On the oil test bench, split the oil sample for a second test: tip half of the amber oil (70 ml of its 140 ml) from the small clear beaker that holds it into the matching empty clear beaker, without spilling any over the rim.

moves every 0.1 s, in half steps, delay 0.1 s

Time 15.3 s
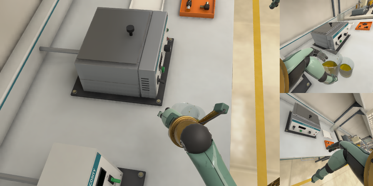C553 R577631397500600500444500583081t513490603i518589604m503590605e644589398 L511670347534588533577493437057t513495604i518425605m504425605e542653276

L504500501
hold
L504500498
hold
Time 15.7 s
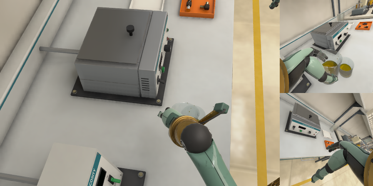C553 R577631397500600500444500583081t513490603i518589604m503590605e644589398 L511670348534588533577493437057t513495605i518425605m504425605e542653276

hold
hold
L496500505503494500500
L488502511507490498500
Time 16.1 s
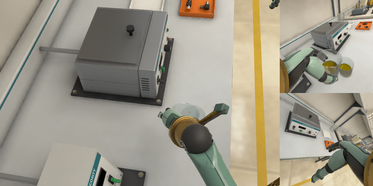C553 R577631397500600500444500583081t513490603i518589604m503590605e644589398 L511670348534588533578494437057t513495605i518425605m504425605e542653276

L480504515512486497500
L473506517515480497500
L465506518517476498500
L460506522518474497500
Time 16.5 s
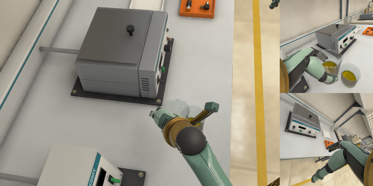C553 R577631397500600500444500583081t513490603i518589604m503590605e644589398 L505671352531583546585497447057t513495605i518425605m504425606e541654277

L458508523518470497500
L457510525518468497500
L457510525517466498500
L458510523513464500500
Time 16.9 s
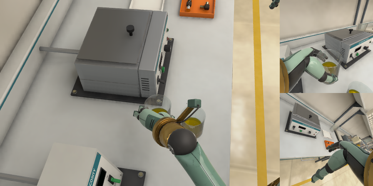C553 R577631397500600500444500583081t513490603i518589604m503590605e644589398 L494673358522575562595500467057t513495605i518425605m504425606e540653278

L464510523508466499500
L468512523504468501500
L474520523502468501500
L479530519502472501500
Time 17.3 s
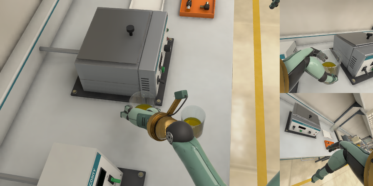C553 R577631397500600500444500583081t513490603i518589604m503590605e644589398 L485676363505572570600500492057t513495605i518426605m504425606e535650282

L487542513502478501500
L492550507502484501500
L496552502500492500500
L500546500
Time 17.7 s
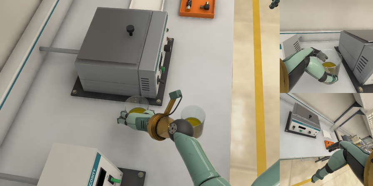C553 R577631397500600500444500583081t513490603i518589604m503590605e644589397 L482687366495571570600501507057t513495605i518426605m504425606e531647286

L503536500500498500500
L504528498
L505518497
L505510497
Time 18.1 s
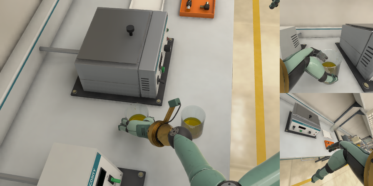C553 R577631397500600500444500583081t513490603i518589604m503590605e644589397 L481695366494571570600501508057t513495605i518426605m504425606e528643290

hold
hold
L502502497
hold
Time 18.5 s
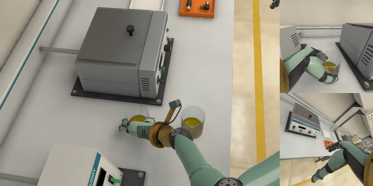C553 R577631397500600500444500583081t513490603i518589604m503590605e643589397 L482695366494571570600501508057t514495605i518426605m504425605e527642291

L501498498500500500500
hold
hold
L504498498
